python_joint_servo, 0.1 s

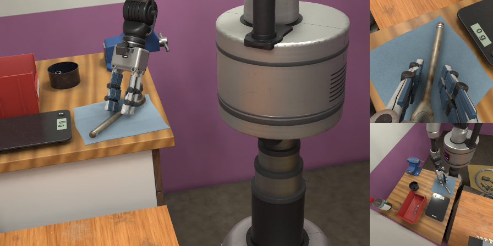R joints -26 52 127 110 32 1, 331 286 31, -4 53 -85, 100 8 0, 38. Torso joints 205. Camera -617 1329 731, 51 -71 -48, -83 -55 -6
arm.servo_j([-0.449, 0.915, 2.209, 1.917, 0.554, 0.022])
arm.gripper.move(0.038)
torso.move(0.205)

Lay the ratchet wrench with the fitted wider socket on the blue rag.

arm.servo_j([-0.449, 0.903, 2.214, 1.906, 0.551, 0.036])
